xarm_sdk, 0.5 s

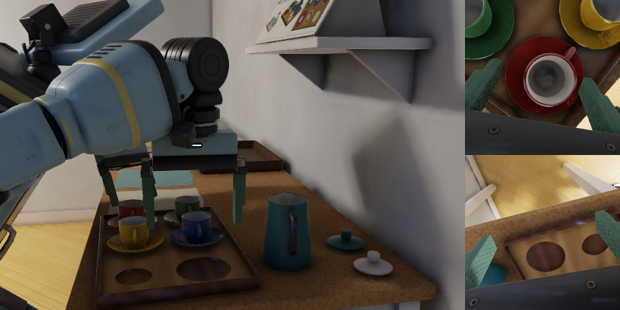R 418 -435 168, -1 3 -100, -100 4 1, 110. L 327 -27 83, 24 -40 -88, -86 -50 0, 86. Base. Camera 352 -1037 378, 19 96 -20, 98 -20 0
right.set_servo_cartesian([418.1, -435.4, 167.6, 179.6, 1.4, -92.0])
right.set_gripper_position(850)
left.set_servo_cartesian([326.8, -27.1, 82.6, -179.8, -27.9, -59.9])
left.set_gripper_position(663)
base.move(0.0, 0.0, 0.0)

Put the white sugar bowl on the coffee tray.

right.set_servo_cartesian([445.5, -325.3, 148.9, 179.8, 4.0, -94.5])
left.set_servo_cartesian([338.5, 13.6, 101.2, -178.9, -23.9, -64.7])
base.move(-0.2, -0.1, 0.0)
